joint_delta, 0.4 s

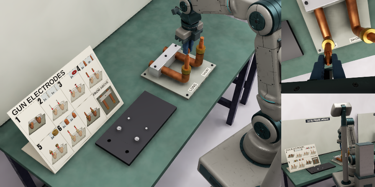R joints 0 15 -2 104 0 62 -8, 516 -12 1035, -1 -1 -100, 10 -99 0, 15. Torso joints 486. Camera -264 745 1979, 55 -37 -75, -58 -82 -3

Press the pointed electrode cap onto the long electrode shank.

R500510500516500474500485
